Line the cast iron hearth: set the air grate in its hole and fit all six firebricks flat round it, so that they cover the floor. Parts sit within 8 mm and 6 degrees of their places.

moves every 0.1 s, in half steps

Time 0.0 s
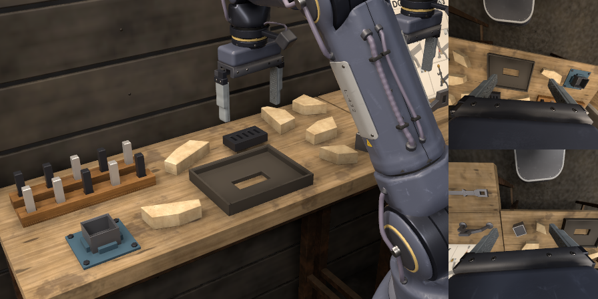C529 R594609523500600500419500441110e659532483 L509609487500600500419500441110e531536413

R501498498 L501498498
B505501500
B517503500
B532505500
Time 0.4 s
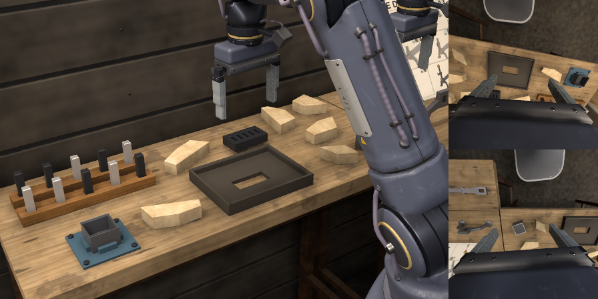C529 R591608526500600500419500441110e656532486 L506608489500600500419500441110e529536415

B545506500
B550507500
B550508501
B543507501
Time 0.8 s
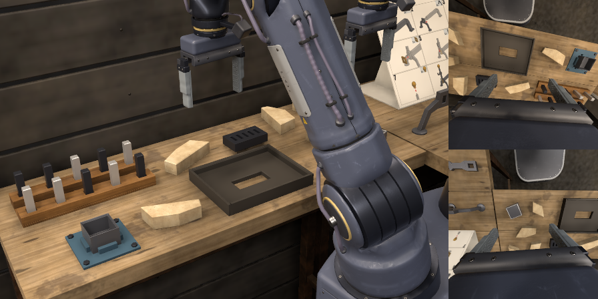C529 R574609543500600500419500441110e641532501 L489609506500600500419500441110e514536430

B532505500
B516502500
hold
R504498495
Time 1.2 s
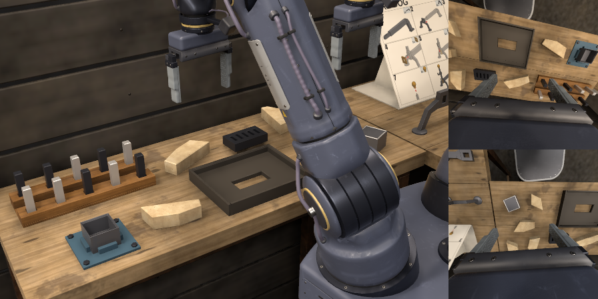C529 R571609546500600500419500441110e636532506 L486609509500600500419500441110e508536436

hold
hold
hold
hold
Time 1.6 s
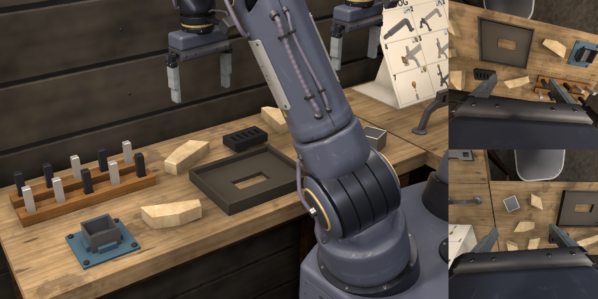C529 R570609547500600500419500441110e635532507 L485609510500600500419500441110e508536436

hold
L502500501500498500500
L503504505500494500500
L506510508500490500500
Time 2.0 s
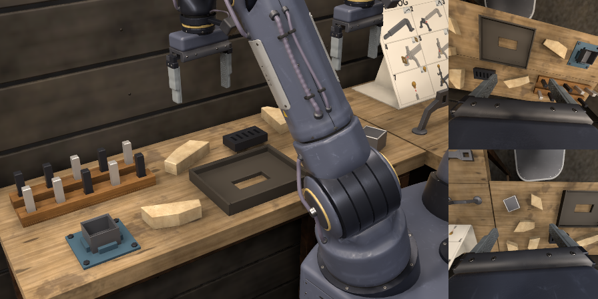C529 R570609547500600500419500441110e635532507 L486610511500600500421500438110e508536437

L510514513500486500500
L513518519500480500500
L515522526500474500495
L518528531500470500500
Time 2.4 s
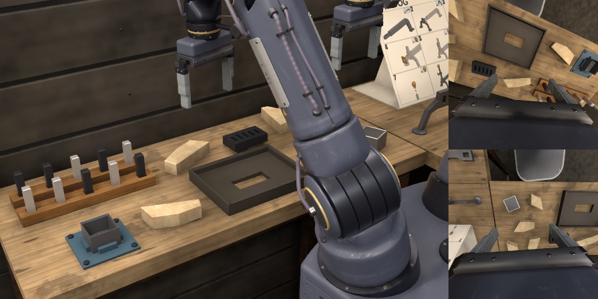C529 R570609547500600500419500441110e635532507 L488614516500600499433500426110e508537442

L521530534502466501490
L520532535502462501500
L520532535500462500490
L520534541500462500500
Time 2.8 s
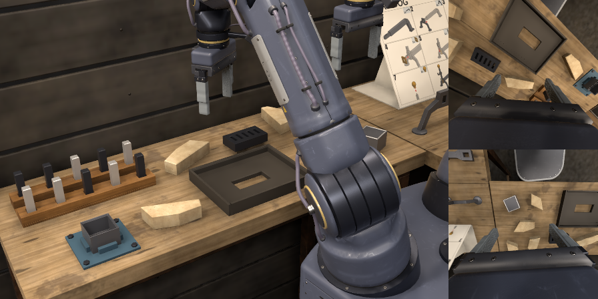C529 R570609547500600500419500441110e635532507 L493622524500600499456499410095e510540450

L521532539500464500495
L520532538503464500500
L519532540503464500495
L517532538500462500500
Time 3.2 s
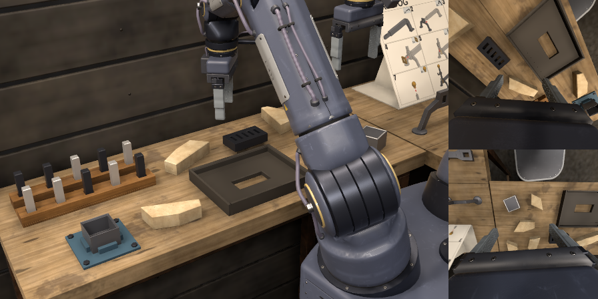C529 R570609547500600500419500441110e635532507 L497629534500600500483500401085e512543460

L518534537500464500496
L520536535502464501500
L521534537502462501500
L521534537500462500500
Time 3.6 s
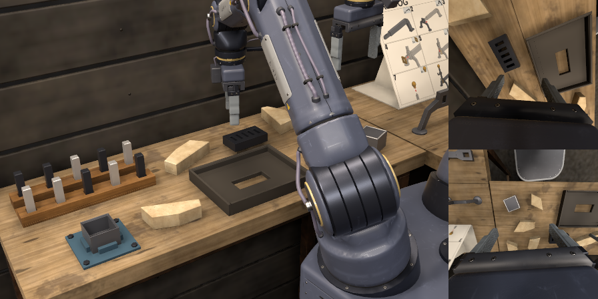C529 R570609547500600500419500441110e635532507 L501637542500600500512500401081e516548470

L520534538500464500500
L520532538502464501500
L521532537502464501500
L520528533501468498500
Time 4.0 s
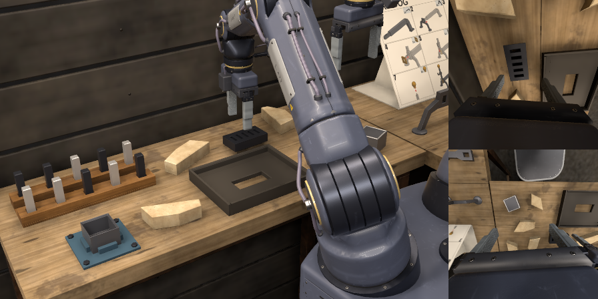C529 R570609547500600500419500441110e635532507 L506645551500600499538500408081e520555479

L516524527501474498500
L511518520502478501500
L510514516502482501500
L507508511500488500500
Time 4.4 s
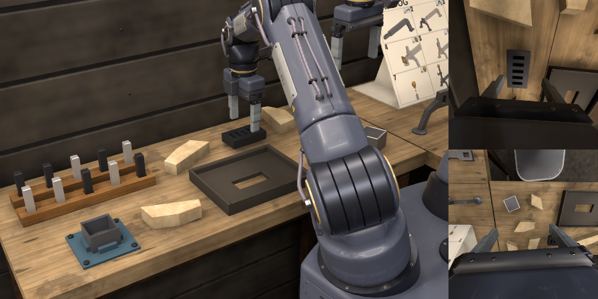C529 R570609547500600500419500441110e635532507 L508649555500600500553500415081e523560484

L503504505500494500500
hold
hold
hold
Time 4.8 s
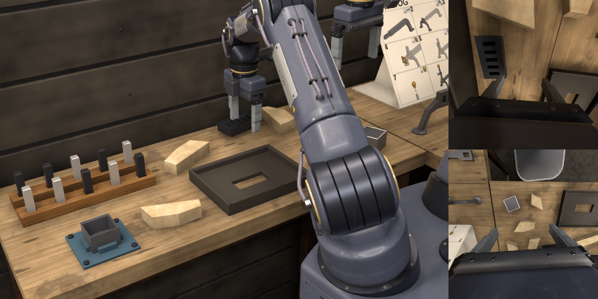C529 R570609547500600500419500441110e635532507 L509649556500600500554500416081e523561485

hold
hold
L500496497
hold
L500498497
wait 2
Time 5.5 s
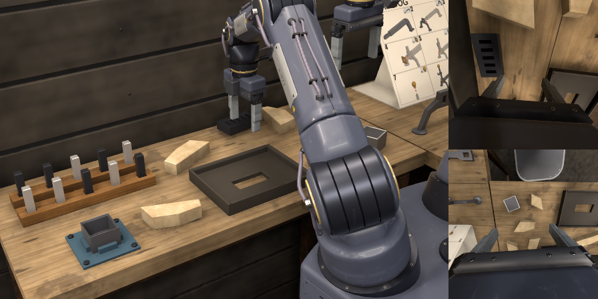C529 R570609547500600500419500441110e635532507 L508649556500600500554500416081e523561485

L500498497500502500500
L500498500500504500500
L499498504503510500500
L498500506503514503500
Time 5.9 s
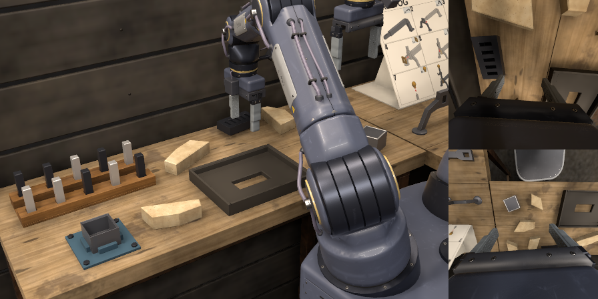C529 R570609547500600500419500441110e635532507 L508649557500600501549501413081e523561485

L498500509503520503500
L500500513503526503504
L497502513505530504500
L495500515505532504509
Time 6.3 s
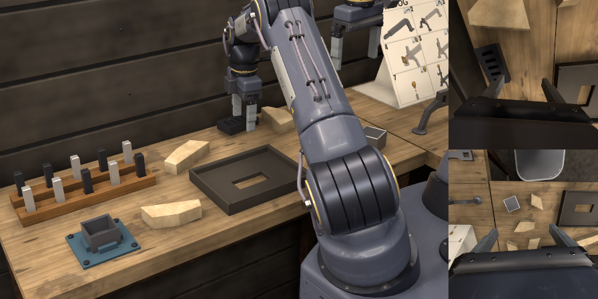C529 R570609547500600500419500441110e635532507 L508649560497600504531504405081e523562486

L495500515503534505500
L494500516505536507514
L496502517505538507500
L496500517503536505506
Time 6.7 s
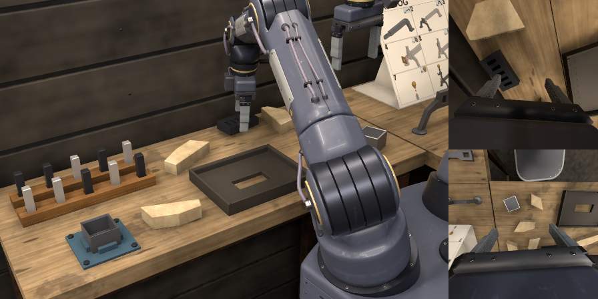C529 R570609547500600500419500441110e635532507 L507650564494600507503508400101e522564487

L497500519502536507500
L497500519503536508504
L498500517503536508500
L497502516502536507504
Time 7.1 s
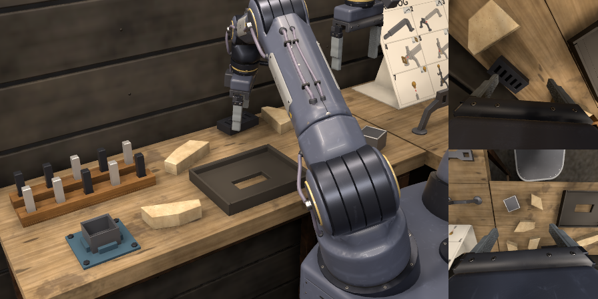C529 R570609547500600500419500441110e635532507 L506650568491599511475509404110e521566488

L497502516502536507500
L496500517502536510500
L499498520502536510500
L499498520502536510500
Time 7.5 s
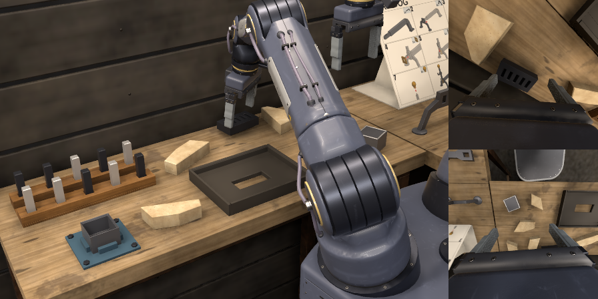C529 R570609547500600500419500441110e635532507 L505651573488598515449507414110e521569490

L497500516499534510500
L495500515499534510500
L497500516501530508500
L497500513501526508500
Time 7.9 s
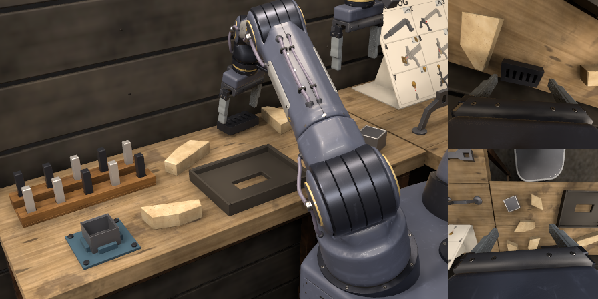C529 R570609547500600500419500441110e635532507 L505651577485597518430502429110e521571491

L498500509502522507500
L498498506502516504500
L497498503500510503500
L499500502500506503500
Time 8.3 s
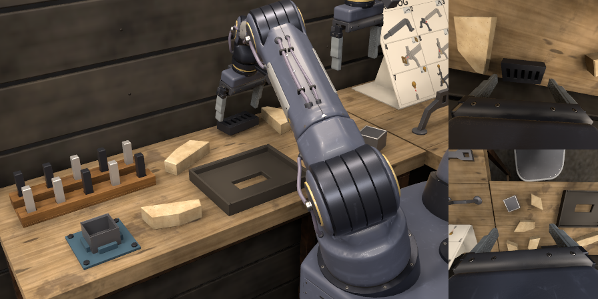C529 R570609547500600500419500441110e635532507 L504651578484597520422500437110e521572492

hold
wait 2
L500500497
L501504498500502500500
L501510498
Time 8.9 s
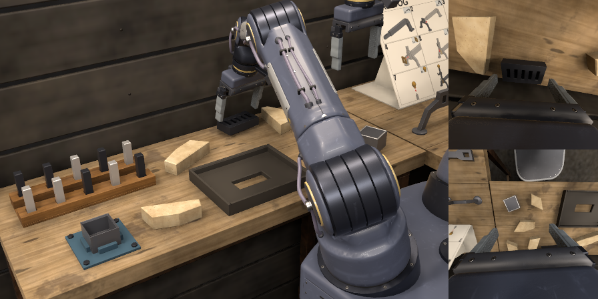C529 R570609547500600500419500441110e635532507 L504652579484597520421500438110e521573492

L500516500
L500520500
L500520500
L500516500500502500500
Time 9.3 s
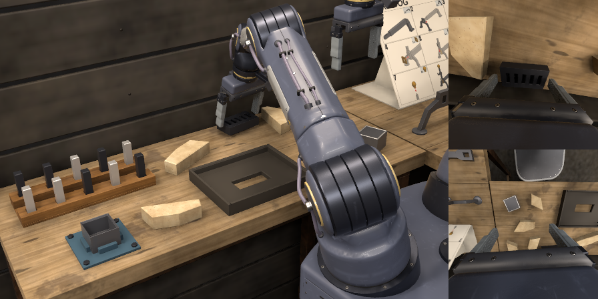C529 R570609547500600500419500441110e635532507 L504656579484597520421500438110e521575493

L500516500
L500512500
L500508497
hold
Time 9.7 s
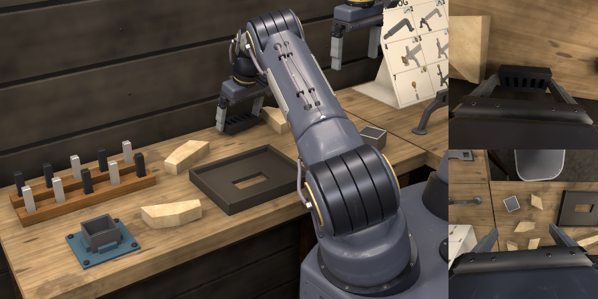C529 R570609547500600500419500441110e635532507 L504659580484597520421500439110e521577494

hold
hold
L501498498500500500479
hold
hold
